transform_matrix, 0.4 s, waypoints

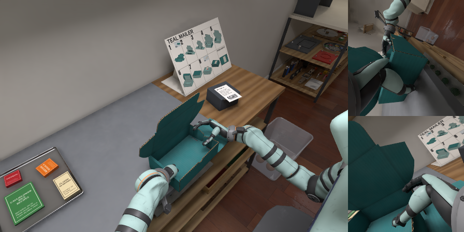R 530 -154 922, 39 91 -17, 92 -38 9, 60, tips 4 -10 102, 17 60 105, 7 66 106. L 500 51 867, 41 -7 -91, -6 99 -10, 21, tips 12 -22 105, 18 -56 105, 3 -56 105. Base. Camera 170 332 1575, 52 -51 -68, -70 -72 0
right matrix: -0.017 0.922 0.387 0.530 0.191 -0.377 0.906 -0.154 0.981 0.090 -0.170 0.922; gripper: 0.060; thumb: 0.004 -0.010 0.102; index: 0.017 0.060 0.105; middle: 0.007 0.066 0.106
left matrix: -0.910 -0.062 0.411 0.500 -0.098 0.993 -0.067 0.051 -0.404 -0.101 -0.909 0.867; gripper: 0.021; thumb: 0.012 -0.022 0.105; index: 0.018 -0.056 0.105; middle: 0.003 -0.056 0.105
base: 0.000 0.000 0.000

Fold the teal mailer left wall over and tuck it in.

right matrix: -0.003 0.923 0.385 0.531 0.185 -0.377 0.907 -0.154 0.983 0.074 -0.170 0.917; thumb: 0.003 -0.010 0.101; middle: 0.003 0.064 0.106
left matrix: -0.904 -0.058 0.424 0.499 -0.096 0.993 -0.069 0.052 -0.417 -0.103 -0.903 0.873; index: 0.018 -0.056 0.106
